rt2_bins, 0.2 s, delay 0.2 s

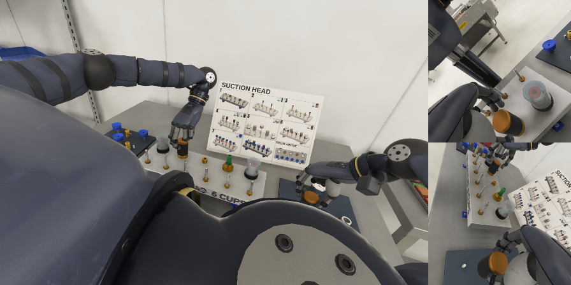R 427 -357 112, 0 0 -100, 59 81 0, 30, tips 14 23 124, 24 69 126, 6 68 125, -10 42 57, -22 41 51. L 524 53 117, 0 0 -100, 98 -22 0, 48, tips 15 -15 124, 23 -79 125, 6 -79 125, -10 -40 66, -22 -39 60. Base. Camera 20 -189 489, 81 21 -55, 30 -95 8

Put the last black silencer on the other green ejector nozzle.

0 138 154 142 128 128 206 215 128 128 128 128 128 128 128 127 128 128 128 128 128 128 128 129 146 143 128 128 139 173 128 127 128 128 129 128 128 129 128 128 128 128 128 128 128 128 128 128
